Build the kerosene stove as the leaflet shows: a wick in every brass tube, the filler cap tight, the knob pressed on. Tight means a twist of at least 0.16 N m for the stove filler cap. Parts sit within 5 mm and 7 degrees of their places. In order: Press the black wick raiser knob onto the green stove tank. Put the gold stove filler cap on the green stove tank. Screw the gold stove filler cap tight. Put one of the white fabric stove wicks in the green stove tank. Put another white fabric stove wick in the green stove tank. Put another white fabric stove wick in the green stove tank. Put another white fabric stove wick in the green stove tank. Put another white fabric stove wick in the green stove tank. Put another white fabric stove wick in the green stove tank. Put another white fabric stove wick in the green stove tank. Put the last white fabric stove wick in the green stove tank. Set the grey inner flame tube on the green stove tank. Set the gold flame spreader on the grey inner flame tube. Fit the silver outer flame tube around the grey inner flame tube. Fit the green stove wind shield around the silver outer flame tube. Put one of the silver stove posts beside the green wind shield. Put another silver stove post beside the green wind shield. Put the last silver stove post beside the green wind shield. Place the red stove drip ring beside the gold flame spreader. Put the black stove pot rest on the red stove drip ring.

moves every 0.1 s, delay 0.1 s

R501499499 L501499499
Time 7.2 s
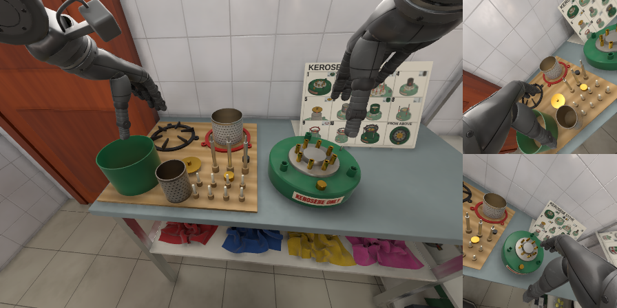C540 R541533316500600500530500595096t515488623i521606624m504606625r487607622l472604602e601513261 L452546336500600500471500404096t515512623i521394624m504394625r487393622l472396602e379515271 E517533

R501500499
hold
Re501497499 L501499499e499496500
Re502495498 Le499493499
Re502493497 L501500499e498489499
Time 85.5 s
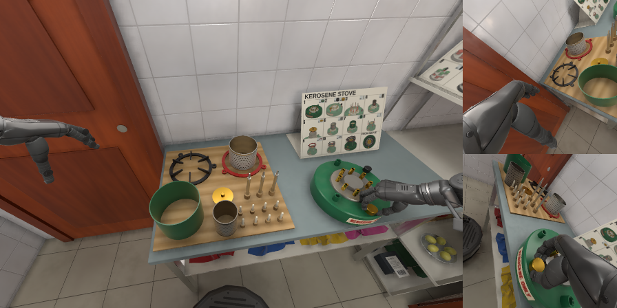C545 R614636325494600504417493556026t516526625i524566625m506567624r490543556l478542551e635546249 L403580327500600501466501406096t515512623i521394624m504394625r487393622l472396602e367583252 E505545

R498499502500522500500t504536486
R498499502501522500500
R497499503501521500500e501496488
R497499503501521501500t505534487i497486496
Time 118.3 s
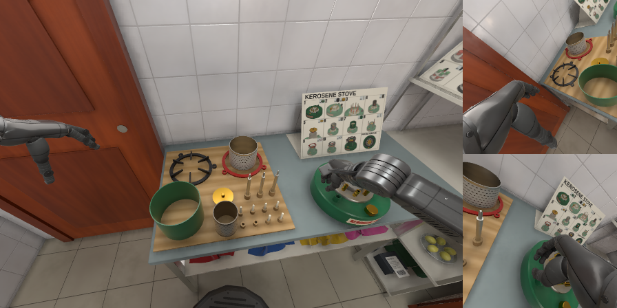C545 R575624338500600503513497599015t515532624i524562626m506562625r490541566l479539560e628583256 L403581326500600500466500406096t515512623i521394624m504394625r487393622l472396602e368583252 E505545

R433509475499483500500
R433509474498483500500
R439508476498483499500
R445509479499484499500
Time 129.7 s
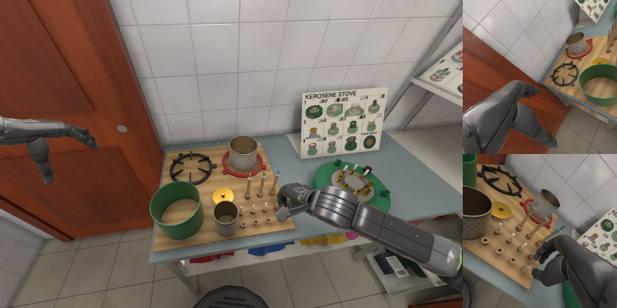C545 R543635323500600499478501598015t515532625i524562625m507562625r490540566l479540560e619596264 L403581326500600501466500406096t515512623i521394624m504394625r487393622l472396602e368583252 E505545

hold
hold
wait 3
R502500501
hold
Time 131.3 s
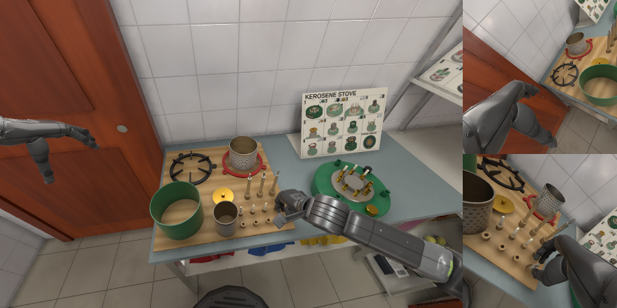C545 R543643323500600500478500598015t515532625i524562625m507562625r490540566l479540560e618599262 L403581326500600501466500406096t515512623i521394624m504394625r487393622l472396602e368583252 E505545

Rt500506500i500496500m500495500
Rt500506500i500495500m500495500
Rt500506500i500495500m500495500
Ri500495500m500494500
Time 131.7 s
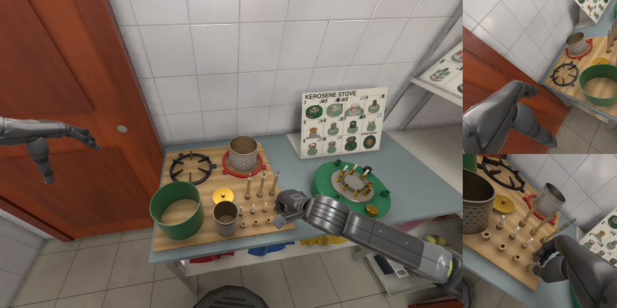C545 R543643323500600500478500598004t515538625i524557625m507556626r490540566l479540560e618599262 L403581326500600501466501406096t515512623i521394624m504394625r487393622l472396602e368583252 E505545

R501498500t500502499i500495500
R501488500t501505498i499499499m500498498
R502476501t501509496i499498498m499497497r500500497l500500498
R508464503t501509497
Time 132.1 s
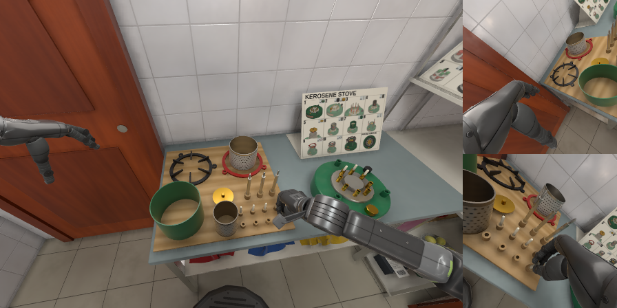C545 R543642323500600500478500598000t515539625i524553626m507553626r490540566l479540560e618598262 L403581326500600501466501406096t515512623i521394624m504394625r487393622l472396602e368583252 E505545

R516461505500501500500t500509498i499497499r500500497l500500497
R531466509500507500500t500505499m500498500r500500497
R544474512500514500500m500498500l500500498
R558481516500519500500r500501498l500501498
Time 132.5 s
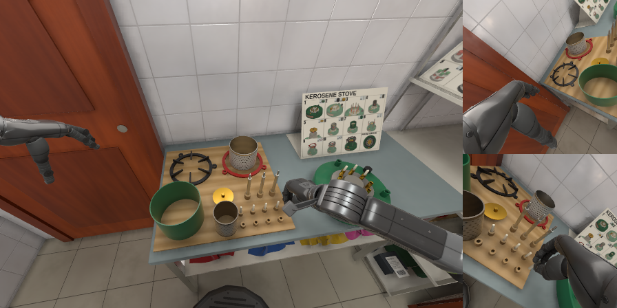C545 R548629325500600501481499598000t515543624i524555626m506553625r490540562l479540556e622592263 L403581326500600500466500406096t515512623i521394624m504394625r487393622l472396602e368583252 E505545

R566483519500520500500e521470478
R571483521500520500500e519470478
R571483522500520500500e516473480
R572483522500520500500e512476484
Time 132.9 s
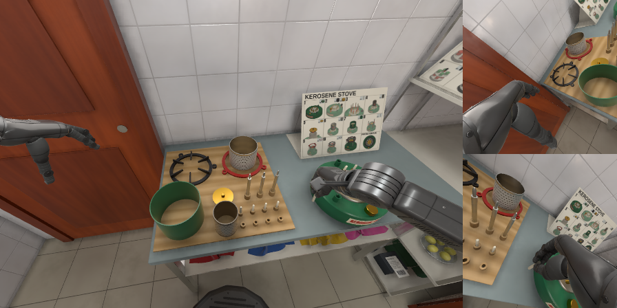C545 R567623331500600500502500600000t515542624i524555625m506552625r490541561l478541555e629582255 L403581326500600501466501406096t515512623i521394624m504394625r487393622l472396602e368584252 E505545

R572483522500520500500
R572483521500520500500
R571483521500520500500
R565484519500519499500t501506498m500498499r500501499
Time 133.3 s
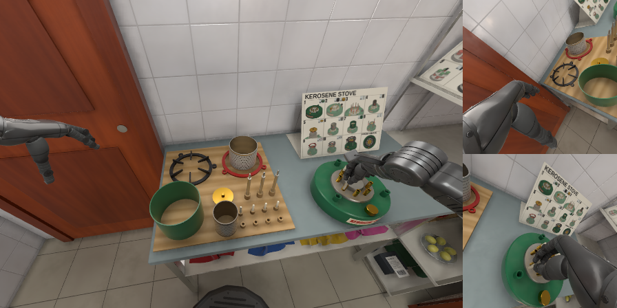C545 R597616340500600500531500595000t515542624i524555625m506552625r490541561l478541555e633574250 L403581326500600501466501406096t515512623i521394624m504394625r487393622l472396602e368583252 E505545

R557487517500517499500t501507498
R543495513500513499500i499496499r500501498l500500499
R529505509500508500500
R516515505501504499500l500500499
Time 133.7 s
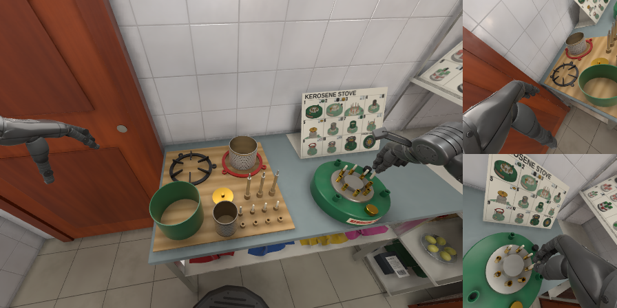C545 R618611346500600500550500587000t515543624i524555626m506552625r490541560l478541554e633572251 L403581326500600501466501406096t515512623i521394624m504394625r487393622l472396602e368583252 E505545

R507520502t500504499i499497499m500499499
R501516500r500500501l501500500
R500506500500500500500l501500501
hold
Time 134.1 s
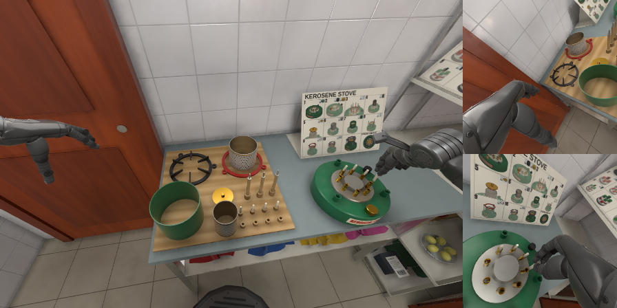C545 R624617348500600500554499584000t515542625i524555626m506552625r490542559l478541553e633574251 L403581326500600501466500406096t515512623i521394624m504394625r487393622l472396602e368583252 E505545

hold
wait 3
R499500500
hold
hold
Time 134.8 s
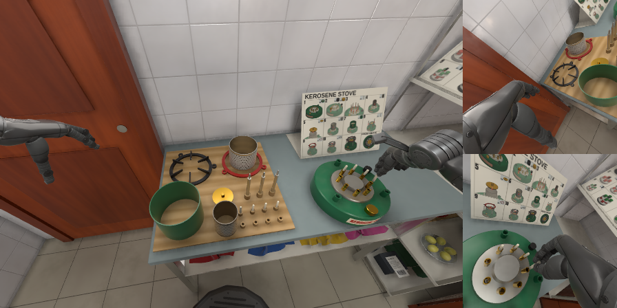C545 R624618348500600500554500584000t515542625i524555626m506552625r490542560l479541554e633574251 L403581326500600501466500406096t515512623i521394624m504394625r487393622l472396602e368583252 E505545

hold
R500499499
R500500497503500501500
R499501495507500502500
R499502494508500502500
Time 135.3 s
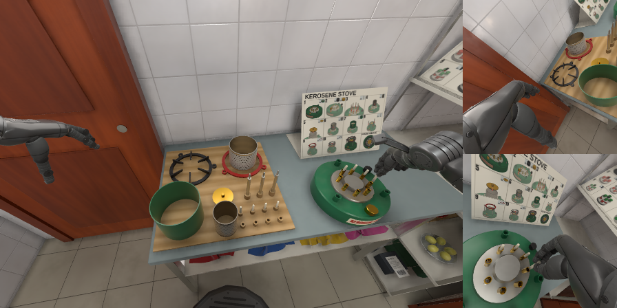C545 R623618347499600502554498584000t515542625i524555626m506552625r490542560l479541554e633574250 L403581326500600500466500406096t515512623i521394624m504394625r487393622l472396602e368583252 E505545

R499502494508500502500
R499503496
R499505498
R500506500
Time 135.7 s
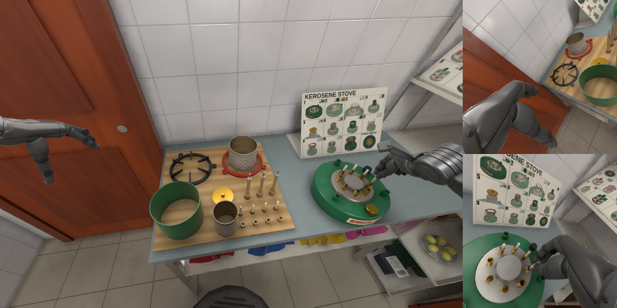C545 R623619346497599511554492584000t515542625i524555626m506552625r490542560l479541554e634571244 L403581327500600501466500406096t515512623i521394624m504394625r487393622l472396602e368583252 E505545

R501507501
R500506501
R500506500
R500506500
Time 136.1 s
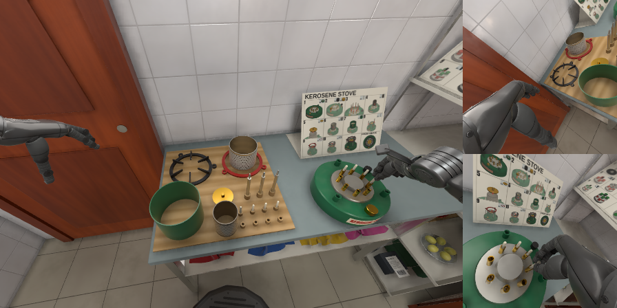C545 R623622346497599511554492584000t515542625i524555626m506552625r490542560l479541554e634572244 L403581326500600500466500406096t515512623i521394624m504394625r487393622l472396602e368583252 E505545

R500506500
R500506500
R500506500
R500506500
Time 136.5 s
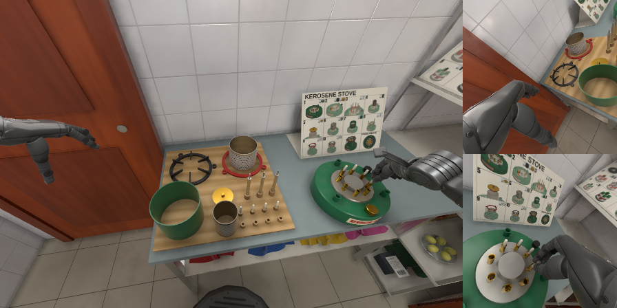C545 R623624346497599511554492584000t515542625i524555626m506552625r490542560l479541554e634573244 L403581326500600501466500406096t515512623i521394624m504394625r487393622l472396602e368583252 E505545

R500505500
R500505500
R500504500
hold
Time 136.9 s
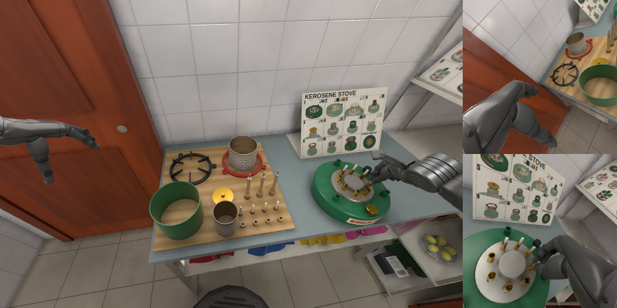C545 R623626346497599511554492584000t515542625i524555626m506552625r490542560l479541554e634573244 L403581326500600501466500406096t515512623i521394624m504394625r487393622l472396602e368583252 E505545

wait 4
R500501500
hold
hold
Rt501503499m500499500r500500501
Rt500497499i500501499m500504500r500499503l500499502
Rt500491500i500505500m500508501r500498504l500499504
Rt500490500i500506500m500509501r500498504l500499504
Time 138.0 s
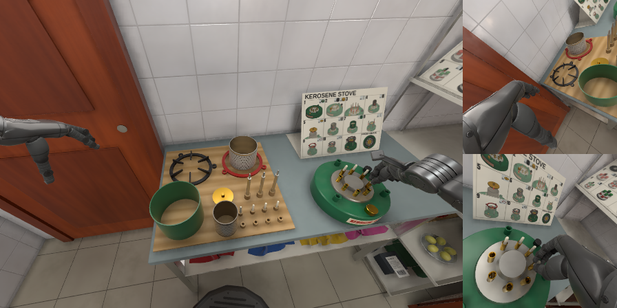C545 R623627346497599511554492584000t515541624i524557625m506554624r490541562l479540556e634573244 L403581326500600501466500406096t515512623i521394624m504394625r487393622l472396602e368583252 E505545

Rt500492500i500505500m500508501l500499503
Rt500496500m501506501r500500502
Rm500502500
Ri500499500m500499500
